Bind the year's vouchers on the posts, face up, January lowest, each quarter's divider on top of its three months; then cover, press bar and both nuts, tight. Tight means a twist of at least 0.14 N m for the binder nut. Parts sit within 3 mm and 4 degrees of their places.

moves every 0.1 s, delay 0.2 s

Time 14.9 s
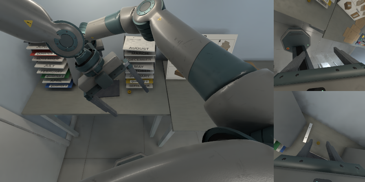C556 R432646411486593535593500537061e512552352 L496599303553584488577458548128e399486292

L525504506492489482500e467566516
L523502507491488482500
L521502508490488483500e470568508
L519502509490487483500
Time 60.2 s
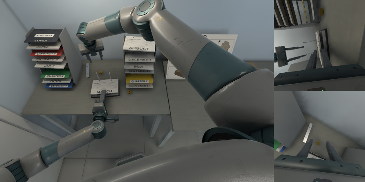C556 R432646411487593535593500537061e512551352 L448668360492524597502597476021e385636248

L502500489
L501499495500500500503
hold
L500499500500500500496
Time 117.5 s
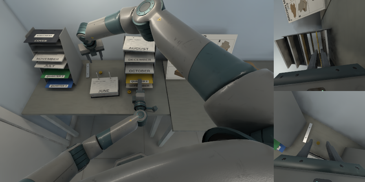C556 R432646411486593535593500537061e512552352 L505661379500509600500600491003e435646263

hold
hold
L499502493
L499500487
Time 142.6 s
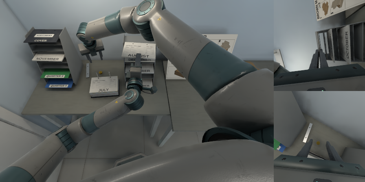C556 R432646411486593535593500537061e512551352 L502610378509501600500600499006e423635278

L478501456
L469507462501499500500e467508469
L463516467501497500500
L461527474501495500500
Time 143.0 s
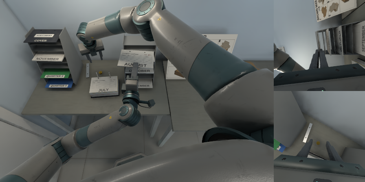C556 R432646411486593535593500537061e512551352 L497611362509501600500600499006e419641268

L462536479501494500500e471507461
L462541482500494501500
L462542483500493501500
L461542483500493500500
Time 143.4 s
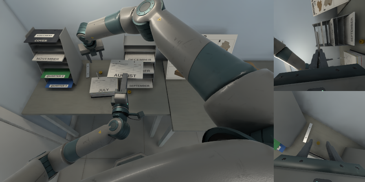C556 R432646411486593535593500537061e512552352 L482623352503500600500600500006e405644252

L462541484500493500500e480502466
L462538490500493500500
L464532498500494500500
L467524507
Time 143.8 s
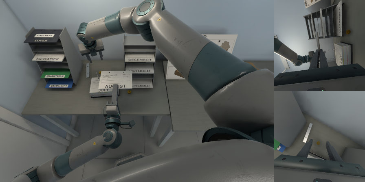C556 R432646411486593535593500537061e512552352 L470636348496500600500600500006e400645242

L470517514
L472511522e482489509
L473508528
L474505531
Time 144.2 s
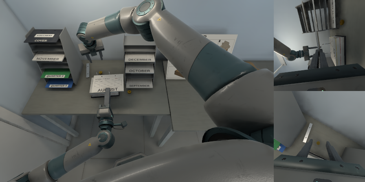C556 R432646411487593535593500537061e512552352 L458645351492500600500600500006e394644237

L476504530
L483501523
L490501514
hold
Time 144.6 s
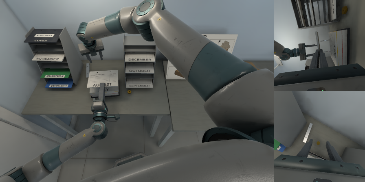C556 R432646411487593535593500537061e512552352 L449647361492500600500600500006e389640241

hold
hold
hold
hold
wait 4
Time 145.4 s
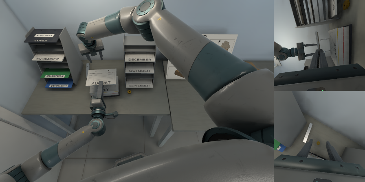C556 R432646411487593535593500537061e512551352 L448647364492500600500600500006e388639243

hold
L502499500
Le500498505
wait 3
L500500499
L500502499501499500500
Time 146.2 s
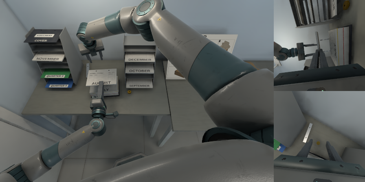C556 R432646411487593535593500537061e512552352 L448647364492500600500600500006e388639244

L500505499
L501506499
L501506500
L501506500
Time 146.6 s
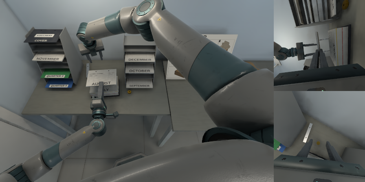C556 R432646411487593535593500537061e512552352 L447649364491500600500600500006e388639244

L501505500
L501505499
hold
hold
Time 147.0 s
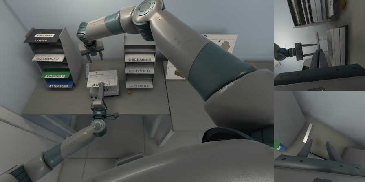C556 R432646411487593535593500537061e512552352 L448651364491500600500600500006e389640243

hold
hold
L501504499500500501508
L501509499500500501515
L501514499500500500503
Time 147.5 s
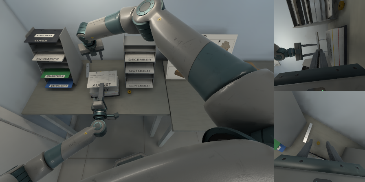C556 R432646411487593535593500537061e512552352 L448652364491500600500600500006e389640243

L501514498500500500491
L501514498
L501512498
L501509499
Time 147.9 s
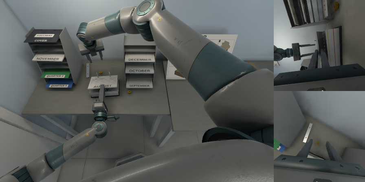C556 R432646411487593535593500537061e512552352 L448657364491500600500600500012e391641242

hold
hold
hold
hold
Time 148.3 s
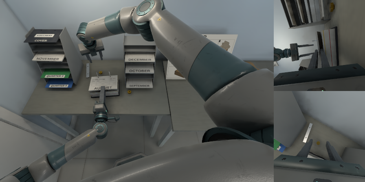C556 R432646411487593535593500537061e512552352 L448660364491500600500600500012e392642242

L501498494
L502498489500500500505
L502499484e496500493
L503499483
L502499483
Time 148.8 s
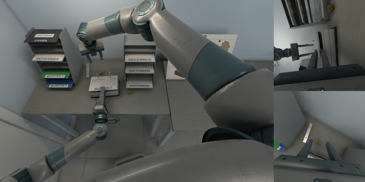C556 R432646411487593535593500537061e512552352 L448660362491500600500600500017e391642240

L502499484
L502499489
L502499494
L501499498501500500503
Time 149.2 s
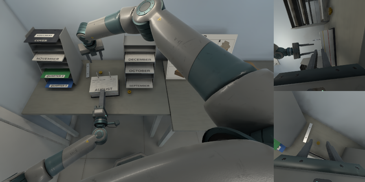C556 R432646411487593535593500537061e512551352 L448660356491500600500600500017e390642237

hold
L501499500500500500494
hold
hold
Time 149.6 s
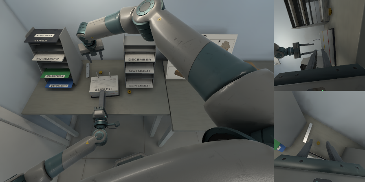C556 R432646411487593535593500537061e512552352 L448660355491500600500600500016e390642236

hold
L521503499497501500500
L541506499494502500503e524509512
L557509499491503500500
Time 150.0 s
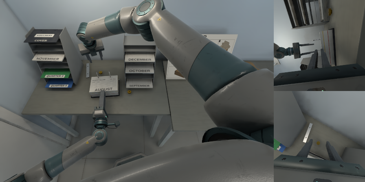C556 R432646411487593535593499537061e512552352 L450660355491501600500600499014e391642236

L560510500491503500500
L561511499490503500500e540512517
L561511499490503499503
L560510499490503499500
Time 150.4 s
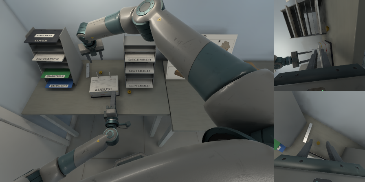C556 R432646411487593535593500537061e512552352 L470664355494511599500599489017e404647241

L559510499490503499500e542508518
L558509499490503500500
L555509501491503500500
L546507506492503500500
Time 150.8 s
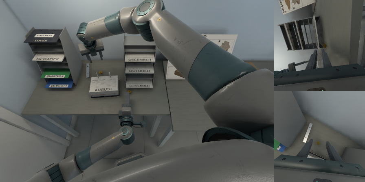C556 R432646411487593535593500537061e512552352 L490667355498523597500597477020e419650247

L535505513494502500504
L520502522e519494523
L510500528
L503499529500500499497
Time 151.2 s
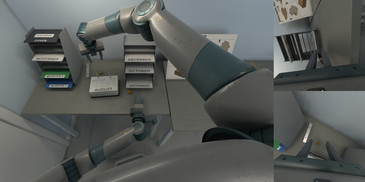C556 R432646411486593535593500537061e512552352 L503670358500530595499595470024e428651251

L501499525
L500499521
L500499518
L500499517
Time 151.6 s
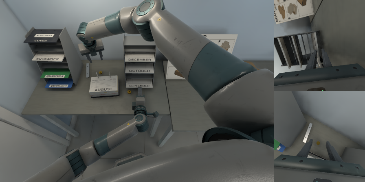C556 R432646411486593535593500537061e512552352 L505670369500530595500595470021e433648259

L500499516
L500499511
hold
hold
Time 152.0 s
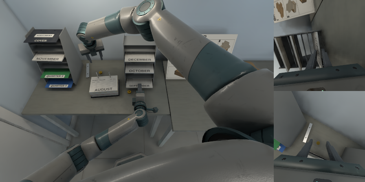C556 R432646411486593535593500537061e512551352 L505670374500530595500595470021e434647262

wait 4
L499499499
hold
hold
hold
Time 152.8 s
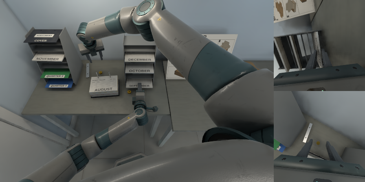C556 R432646411486593535593500537061e512551352 L504670375500531595500595469021e434646263

L500499500500500500479
hold
hold
hold
hold
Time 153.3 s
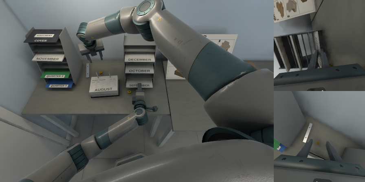C556 R432646411486593535593500537061e512551352 L504669375500530596500596470011e434646263

hold
L500498494501500500500
L500493490503500500500
L500490486506500500500e494502494
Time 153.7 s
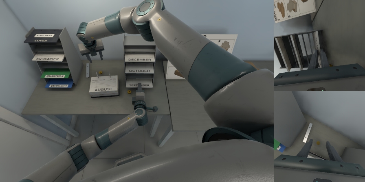C556 R432646411486593535593500537061e512552352 L504669375500528596500596472011e434646263

L500489485506500500500
L500491480506500500500
L501494474504500500500
L500495466503500500500
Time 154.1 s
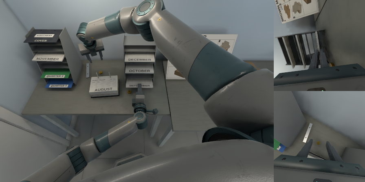C556 R432646411486593535593500537061e512552352 L505665371500520598500598480006e432648259

L501495459503500500500
L500497455503500500500
L500497454503500500500e491508472
L498496456503500500500
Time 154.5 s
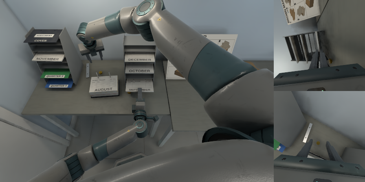C556 R432646411486593535593500537061e512552352 L504664361501517599500599483006e430650253

L494494460504500500500
L480489472504498500500
L464484484505497500500
L451479495505496500500e460494492
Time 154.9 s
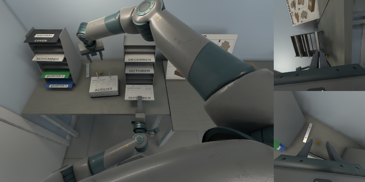C556 R432646411486593535593500537061e512552352 L503662344501513599500599487006e425653240

L444477501506497501500
L442476504506496501500
L442476505506496501500
L443477507506496500500e458485498
